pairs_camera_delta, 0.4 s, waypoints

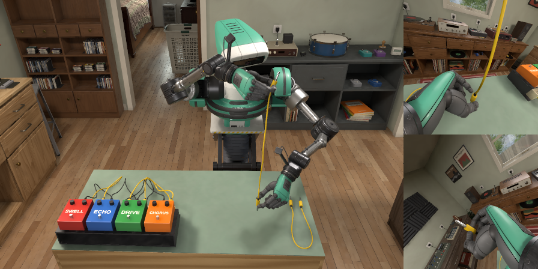R 228 -144 1004, 97 22 8, -5 53 -85, 2, tips 18 34 106, 18 58 107, 7 45 63, -10 43 56, -22 42 51. L 219 254 1245, -71 57 41, 4 -55 83, 12, tips 15 -28 124, 15 -67 126, 6 -43 74, -10 -40 66, -21 -39 60. Base. Camera 992, -3 -85 -53

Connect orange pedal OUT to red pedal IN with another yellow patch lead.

R: position x=+0 y=+0 z=+0 grip=-2 thumb thumb_x=+1 thumb_y=+7 thumb_z=-3 index index_x=+2 index_y=-7 index_z=-4 middle middle_x=+0 middle_y=-1 middle_z=+0 ring ring_x=+0 ring_y=-1 ring_z=+0 little little_x=+1 little_y=-1 little_z=+1 | L: position x=+0 y=+0 z=+0 grip=-12 thumb thumb_x=+0 thumb_y=-8 thumb_z=+0 index index_x=+1 index_y=+11 index_z=+0 middle middle_x=+0 middle_y=+1 middle_z=-1 ring ring_x=+0 ring_y=+0 ring_z=+0 little little_x=+1 little_y=+0 little_z=+0 | base forward=+0 left=+0 turn_left=+0.0
